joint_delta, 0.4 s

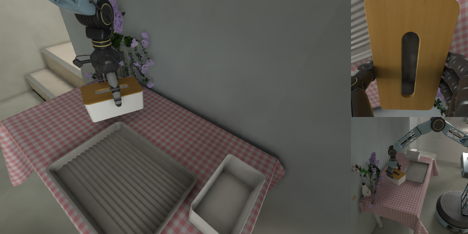R joints -15 56 5 71 -5 52 -46, 852 255 143, 0 1 -100, 40 92 1, 120, tips 0 -75 177, 30 68 178, 0 68 178, -30 68 178. Torso joints 530. Camera 545 -284 550, 59 42 -69, 62 -78 6

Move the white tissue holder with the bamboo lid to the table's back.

R574535528416472554343485t500516502i500489501m500489501r500489501
